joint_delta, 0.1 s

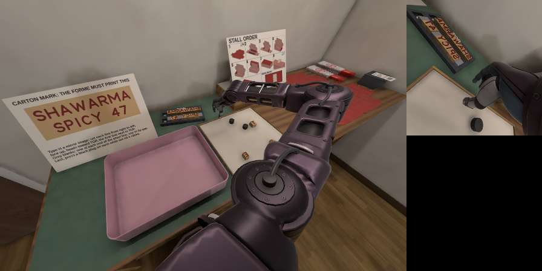R joints 74 98 -89 99 67 -43 38, 404 -523 72, 0 0 -100, 92 -40 0, 25, tips 13 13 104, 13 66 105, 5 37 62, -8 34 55, -18 33 50. Torso joints 604. Base. Head -49 49. Camera 101 -63 523, 43 -50 -75, -76 -65 0

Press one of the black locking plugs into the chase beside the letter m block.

R542560449459636547296501t500500500i500500500m500500500r500500500l500500500 E501500
